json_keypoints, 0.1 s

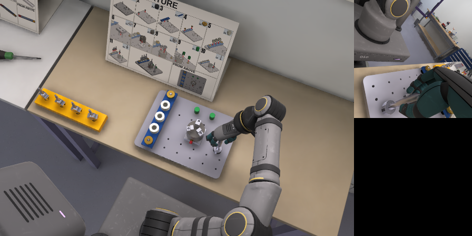R 370 -41 108, 0 0 -100, -54 84 -1, 22, tips 13 22 105, 18 56 105, 4 57 105. Base. Camera 9 -63 1126, 34 16 -93, 44 -90 1
{"arm": {"points": [369.4, -40.0, 227.6, 381.1, -58.1, 107.7, 358.8, -23.1, 107.4], "thumb": [12.8, 22.2, 104.8], "index": [18.0, 55.8, 105.4], "middle": [3.8, 56.8, 104.8]}, "base": [0.0, 0.0, 0.000]}

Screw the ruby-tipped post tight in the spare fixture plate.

{"arm": {"points": [369.5, -40.0, 227.5, 376.5, -50.9, 107.6, 363.5, -30.3, 107.5], "thumb": [13.9, 32.7, 104.6], "index": [18.0, 49.6, 105.2], "middle": [3.3, 49.7, 105.7]}, "base": [0.1, 0.1, 0.000]}
